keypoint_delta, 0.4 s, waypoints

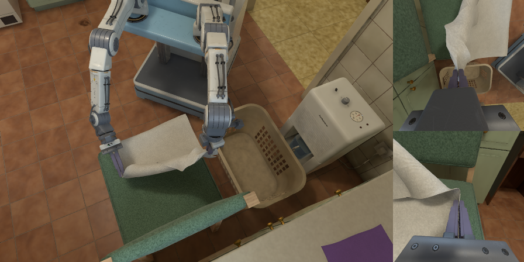R -260 1035 306, 38 40 -83, -91 0 -42, 2. L 81 840 337, 0 100 0, -41 0 91, 2. Camera 1606, 4 90 44, 100 -4 0

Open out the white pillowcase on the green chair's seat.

R501502498495502497503502501 L501504497502500496498500504
